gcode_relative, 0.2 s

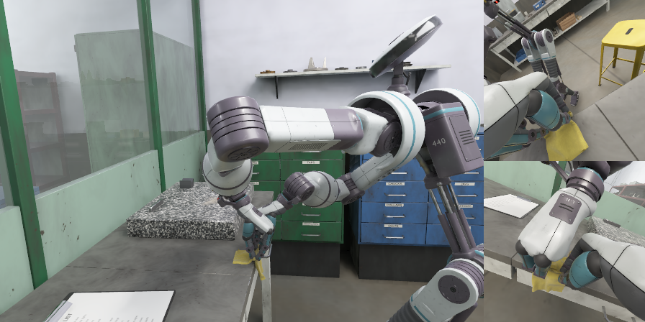R 367 414 874, -6 23 -97, 74 66 11, 0, tips 22 49 153, 26 69 155, 9 56 78. L 319 463 874, 7 12 -99, 74 66 13, 0, tips 22 -47 153, 25 -67 154, 9 -56 79. Camera -533 1104 1401, 80 -56 -19, -58 -81 -4

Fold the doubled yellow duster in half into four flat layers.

T1 G91 G1 X12.0 Y12.9 Z-0.7 A-1.7 B1.7 C0.7 S0.6
T2 G91 G1 X11.6 Y12.2 Z-0.6 A-1.6 B1.5 C0.7 S0.5
